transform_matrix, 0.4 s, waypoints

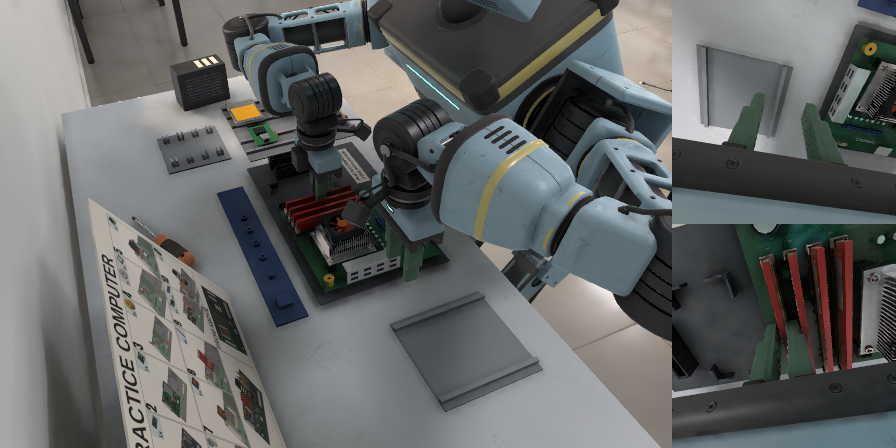R 363 -58 55, 0 0 -100, -1 100 0, 9. L 360 253 162, 0 -1 -100, 1 -100 1, 39. Base. Camera 659 735 732, -29 -69 -66, -92 40 -2
right matrix: -1.000 -0.010 0.002 0.363 -0.010 1.000 -0.001 -0.058 -0.002 -0.001 -1.000 0.055; gripper: 0.009
left matrix: 1.000 0.007 -0.004 0.360 0.007 -1.000 -0.006 0.253 -0.004 0.006 -1.000 0.162; gripper: 0.039
base: 0.000 0.000 0.000

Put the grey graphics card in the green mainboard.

right matrix: -1.000 -0.011 0.001 0.363 -0.011 1.000 -0.001 -0.057 -0.001 -0.001 -1.000 0.057
left matrix: 1.000 0.007 -0.004 0.360 0.007 -1.000 -0.007 0.254 -0.004 0.007 -1.000 0.162
